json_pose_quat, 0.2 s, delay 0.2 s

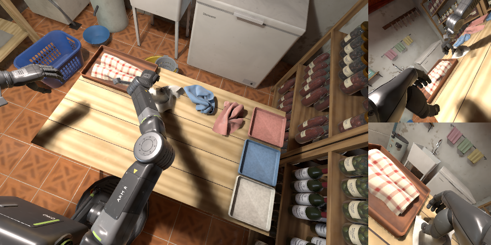R 704 -50 79, 17 2 -98, 97 14 18, 38, tips 15 20 124, 21 73 125, 4 73 125, -13 74 122, -27 76 109. L 483 269 182, 30 -17 -94, -81 47 -35, 58, tips 15 -10 124, 21 -83 125, 4 -84 125, -13 -84 122, -28 -86 109. Base. Camera 245 -333 858, 39 5 -92, 34 -94 9
{"right": {"position": [0.704, -0.050, 0.079], "rotation": [0.060, 0.651, 0.754, 0.065], "gripper": 0.038, "thumb": [0.015, 0.020, 0.124], "index": [0.021, 0.073, 0.125], "middle": [0.004, 0.073, 0.125], "ring": [-0.013, 0.074, 0.122], "little": [-0.027, 0.076, 0.109]}, "left": {"position": [0.483, 0.269, 0.182], "rotation": [0.090, -0.490, 0.854, -0.151], "gripper": 0.058, "thumb": [0.015, -0.010, 0.124], "index": [0.021, -0.083, 0.125], "middle": [0.004, -0.084, 0.125], "ring": [-0.013, -0.084, 0.122], "little": [-0.028, -0.086, 0.109]}, "base": [0.000, 0.000, 0.000]}

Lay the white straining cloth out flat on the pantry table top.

{"right": {"position": [0.704, -0.051, 0.072], "rotation": [0.058, 0.651, 0.754, 0.062], "thumb": [0.015, 0.021, 0.124], "index": [0.021, 0.073, 0.126]}, "left": {"position": [0.484, 0.268, 0.181], "thumb": [0.015, -0.010, 0.125], "index": [0.021, -0.083, 0.126], "ring": [-0.013, -0.085, 0.122]}}
